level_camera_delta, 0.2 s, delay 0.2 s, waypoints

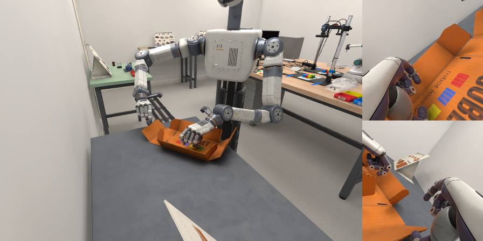R -157 444 816, 17 75 -64, 22 -66 -72, 39, tips 13 11 118, 15 86 119, 6 43 74, -10 40 66, -22 39 60. L 22 499 694, -40 87 -29, 73 49 48, 25, tips 9 -18 106, 17 -72 107, 6 -44 74, -10 -40 66, -22 -39 60. Camera 1367, -1 47 88, 100 1 0

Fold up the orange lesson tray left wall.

R508500492500500498501t515499499i500500500m500500500r500500500l500500500 L499524499500498504504t510505500i500500500m500500500r500500500l500500500
